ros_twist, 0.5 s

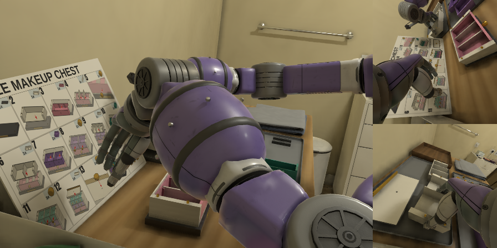R 664 -212 58, 25 -4 -97, -17 -99 0, 88, tips 15 -2 125, 21 102 125, 3 99 126, -13 99 122. L 590 199 134, 38 18 -91, -42 91 0, 36, tips 15 -21 124, 21 -73 125, 4 -72 125, -13 -72 121. Base. Camera 330 728 426, 24 -92 -32, -96 -28 9

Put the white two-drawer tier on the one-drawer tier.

right_twist: {linear: {x: -0.015, y: 0.012, z: 0.059}, angular: {x: 0.00, y: 0.00, z: 0.00}}
right_gripper: {position: 0.072}
right_thumb: {thumb_x: -0.003, thumb_y: -0.001, thumb_z: 0.000}
right_index: {index_x: 0.000, index_y: 0.000, index_z: 0.000}
right_middle: {middle_x: 0.000, middle_y: 0.000, middle_z: 0.000}
right_ring: {ring_x: 0.000, ring_y: 0.000, ring_z: 0.000}
left_twist: {linear: {x: 0.000, y: 0.000, z: 0.000}, angular: {x: 0.00, y: 0.00, z: 0.00}}
left_gripper: {position: 0.036}
left_thumb: {thumb_x: 0.000, thumb_y: 0.000, thumb_z: 0.000}
left_index: {index_x: 0.000, index_y: 0.000, index_z: 0.000}
left_middle: {middle_x: 0.000, middle_y: 0.000, middle_z: 0.000}
left_ring: {ring_x: 0.000, ring_y: 0.000, ring_z: 0.000}
cmd_vel: {linear: {x: 0.000, y: 0.000}, angular: {z: 0.000}}
